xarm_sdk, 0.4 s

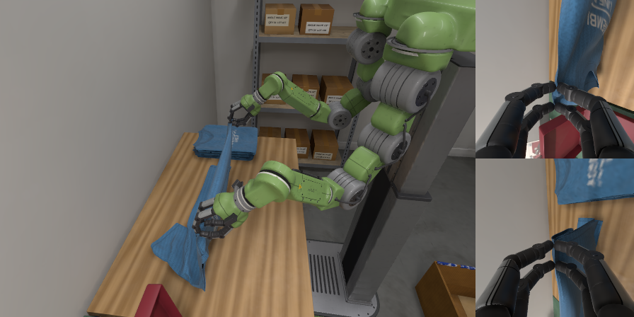R 575 -158 298, 71 2 -70, -70 -1 -71, 0, tips 19 -9 145, 18 6 144, -18 7 144, -18 -8 145. L 560 440 298, 71 1 -70, -70 -2 -71, 0, tips 18 9 144, 18 -6 143, -18 -7 144, -18 7 144. Base. Camera 397 891 868, 12 -80 -59, -99 -14 0
right.set_servo_cartesian([574.6, -158.2, 297.9, -134.8, 0.2, -88.9])
right.set_gripper_position(0)
right.move_thumb(18.8, -8.6, 144.8)
right.move_index(18.4, 6.3, 143.8)
right.move_middle(-18.4, 6.9, 144.1)
right.move_ring(-18.4, -7.5, 144.7)
left.set_servo_cartesian([560.4, 440.3, 298.2, -134.7, -0.1, -88.8])
left.set_gripper_position(0)
left.move_thumb(18.2, 9.2, 144.5)
left.move_index(18.4, -5.9, 143.1)
left.move_middle(-18.4, -7.3, 144.0)
left.move_ring(-18.4, 7.2, 144.2)
base.move(0.0, 0.0, 0.0)

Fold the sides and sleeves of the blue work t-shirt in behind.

right.set_servo_cartesian([525.5, -159.8, 250.1, -137.8, 0.3, -89.0])
right.move_thumb(18.7, 12.0, 133.4)
right.move_index(18.4, -22.0, 126.2)
right.move_middle(-18.4, -22.7, 125.8)
right.move_ring(-18.4, 23.4, 125.4)
left.set_servo_cartesian([512.4, 439.2, 249.7, -137.4, -0.2, -88.8])
left.move_thumb(18.4, -11.4, 132.8)
left.move_index(18.4, 20.6, 126.2)
left.move_middle(-18.4, 21.6, 125.9)
left.move_ring(-18.4, -22.0, 126.1)
base.move(0.0, -0.2, 0.0)
